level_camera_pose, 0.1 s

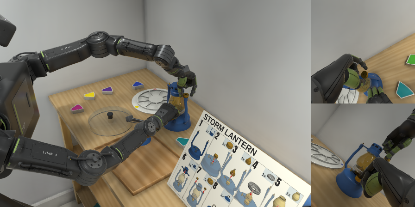R 51 802 1183, 39 72 58, 40 -70 59, 0, tips 21 44 81, 17 48 125, 6 44 74, -10 40 66, -22 38 60. L 111 685 1174, 0 100 0, -78 0 -63, 11, tips 3 -29 124, 27 -66 126, 7 -44 73, -10 -41 65, -22 -40 59. Base. Camera 870, -1 53 85, 100 2 0
R513701546539572558540430559000t500500500i500500500m500500500r500500500l500500500 L528671544500600500422500437011t500500500i500500500m500500500r500500500l500500500 B500500500

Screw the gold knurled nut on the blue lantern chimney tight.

R513705545539573556542432560000i503486494r500499500l500501500 L528671544500600500422500437016t514503500i488497500m500500499
